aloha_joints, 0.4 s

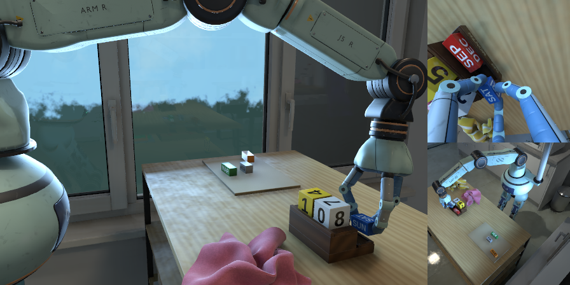R joints 18 66 47 -6 68 48, 589 -240 58, -16 -9 -98, 44 -90 1, 26, tips 0 -32 146, 1 0 144, -27 15 146. Torso joints 285. Base. Camera 98 -677 352, 37 90 -24, 93 -38 0
[0.319, 1.156, 0.814, -0.106, 1.182, 0.842, 0.18, 0.000, -0.032, 0.146, 0.001, 0.000, 0.144, -0.027, 0.015, 0.146, 0.285, 0.000, 0.000, 0.000]

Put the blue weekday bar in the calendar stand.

[0.319, 1.170, 0.812, -0.107, 1.168, 0.844, 0.08, 0.000, -0.018, 0.141, 0.000, -0.001, 0.143, -0.014, -0.001, 0.139, 0.285, 0.000, 0.000, 0.000]
